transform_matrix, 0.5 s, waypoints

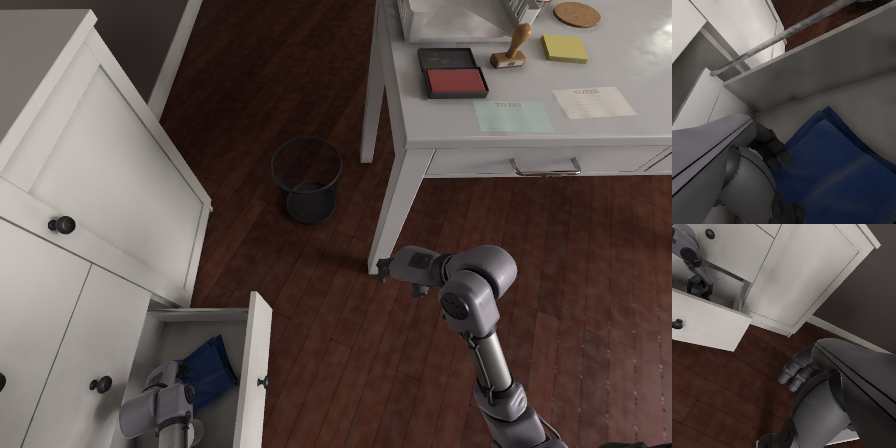R 355 -222 487, 0 0 -100, 76 64 0, 60, tips 15 9 125, 24 84 125, 5 84 125, -11 40 66, -27 37 60. L 369 382 177, -21 -3 -98, -96 -17 21, 46, tips 15 -17 124, 23 -77 125, 5 -77 125, -11 -40 66, -27 -38 60. Base. Head -20 62. Camera 220 -22 1145, 44 -16 -88, -34 -94 0
right matrix: -0.645 0.764 -0.003 0.355 0.764 0.645 -0.001 -0.222 0.002 -0.003 -1.000 0.487; gripper: 0.060; thumb: 0.015 0.009 0.125; index: 0.024 0.084 0.125; middle: 0.005 0.084 0.125; ring: -0.011 0.040 0.066; little: -0.027 0.037 0.060
left matrix: 0.173 -0.963 -0.207 0.369 -0.985 -0.170 -0.032 0.382 -0.004 0.209 -0.978 0.177; gripper: 0.046; thumb: 0.015 -0.017 0.124; index: 0.023 -0.077 0.125; middle: 0.005 -0.077 0.125; ring: -0.011 -0.040 0.066; little: -0.027 -0.038 0.060
base: 0.000 0.000 0.000
head: -0.348 1.083

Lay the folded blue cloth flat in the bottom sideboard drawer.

right matrix: -0.645 0.764 -0.003 0.355 0.764 0.645 -0.001 -0.223 0.001 -0.003 -1.000 0.487; thumb: 0.016 0.009 0.125; index: 0.024 0.085 0.125; middle: 0.005 0.085 0.124; ring: -0.011 0.040 0.067
left matrix: 0.226 -0.974 -0.022 0.421 -0.974 -0.226 -0.007 0.379 0.002 0.023 -1.000 0.172; gripper: 0.048; thumb: 0.015 -0.016 0.124; index: 0.024 -0.078 0.125; middle: 0.005 -0.078 0.125; ring: -0.012 -0.040 0.066
head: -0.350 1.082
